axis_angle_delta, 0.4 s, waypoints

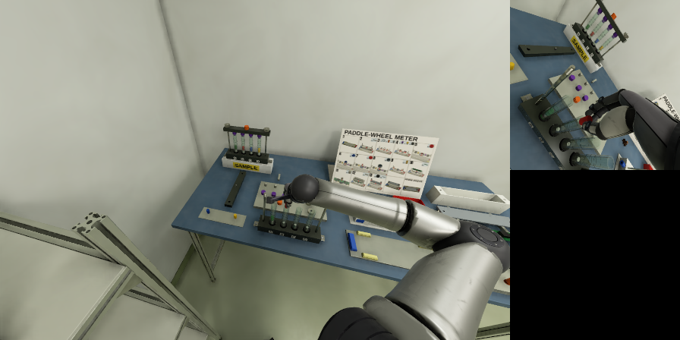R 437 -303 1027, 0 0 -100, 88 -47 0, 5, tips 12 30 105, 20 49 105, 6 47 106, -8 36 47. Base. Head -24 40. Camera 128 -37 1508, 70 -31 -64, -41 -91 0

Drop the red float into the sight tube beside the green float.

position: 0.0 0.0 -0.4; gripper: 0.0; thumb: 0.0 0.9 -0.3; index: -0.2 -0.6 -0.2; middle: 0.0 -0.5 -0.2; ring: 0.0 0.0 0.0
base: 0.0 0.0 0.0
